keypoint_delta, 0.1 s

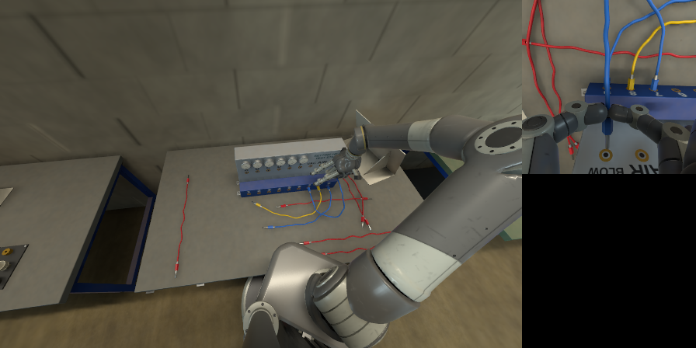R 380 741 472, -3 100 0, -99 -2 -11, 1, tips 0 -14 158, 30 118 163, 0 10 161, -30 116 164. Base. Head 24 56. Camera 1697, 0 83 55, 100 0 0

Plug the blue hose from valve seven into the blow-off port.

R499500507495500497504501499t500504498i500501499m500494497r500500500 B500500500
